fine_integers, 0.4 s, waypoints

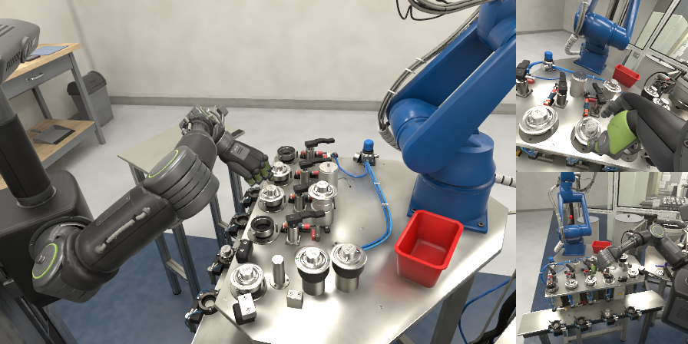R 527 -3 274, 30 17 -94, 49 -87 -1, 29, tips 16 20 113, 17 80 113, 7 50 71, -12 46 63, -26 44 58. Camera 170 -698 808, 37 74 -56, 86 -50 -9
52665,-284,27369,-29052,-7562,-5152,2943,1610,1951,11316,1721,8045,11311,658,4984,7096,-1187,4619,6348,-2588,4421,5769

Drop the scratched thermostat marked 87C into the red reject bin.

54863,-1451,25944,-29071,-7462,-5283,2961,1621,1912,11391,1714,8078,11321,657,4982,7048,-1188,4652,6312,-2583,4414,5730
